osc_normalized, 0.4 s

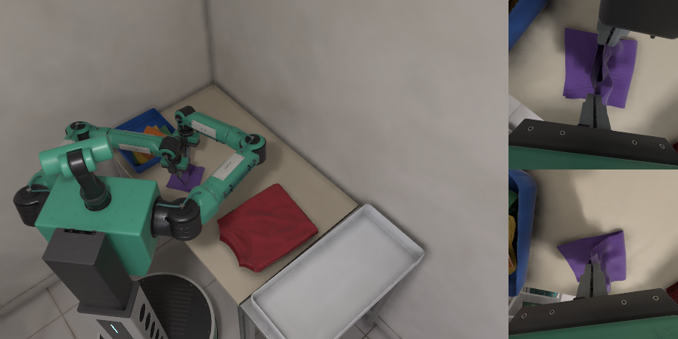R 568 -118 89, -29 4 -96, -14 -99 0, 2. L 471 -103 78, 10 -2 -99, -14 -99 0, 2. Base. Camera -599 -552 1543, 61 7 -79, 11 -99 0

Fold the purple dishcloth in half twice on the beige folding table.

[0.018, 0.093, 0.000, 0.000, 0.006, 0.044, 1.00, 0.011, 0.073, 0.001, 0.002, 0.000, 0.038, 0.95, 0.000, 0.000, -0.031]
